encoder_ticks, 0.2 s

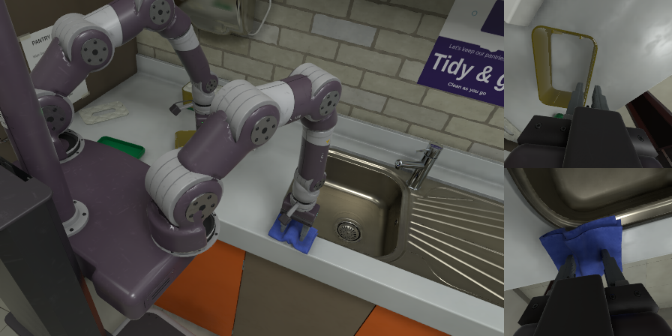R joints 20 48 30 93 1 9 -25, 398 -311 22, 0 0 -100, 7 -100 0, 51. L joints -15 46 13 93 -3 27 -32, 479 84 117, 2 2 -100, -76 -65 -3, 20. Torso joints 880. Base. Camera -259 -466 833, 67 33 -67, 52 -85 11
2275,2594,2392,3103,2057,2149,1769,51,1880,2574,2196,3106,2012,2354,1689,20,880,0,0,2048

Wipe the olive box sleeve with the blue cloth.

2275,2596,2393,3102,2057,2148,1768,46,1880,2575,2195,3105,2012,2355,1689,20,880,0,0,2048
